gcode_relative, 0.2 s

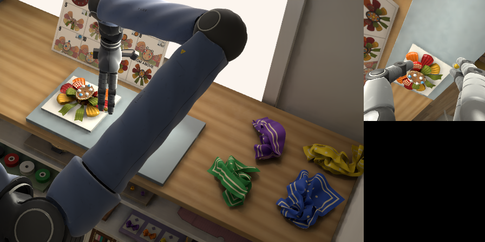R 697 11 109, -1 5 -100, -88 -47 -2, 99, tips 0 -38 175, 15 89 178, -15 78 179. Camera -436 -730 1416, 63 27 -73, 47 -88 8

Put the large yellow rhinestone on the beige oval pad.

G91 G1 X7.1 Y13.7 Z1.3 A0.0 B0.0 C0.0 S98.7
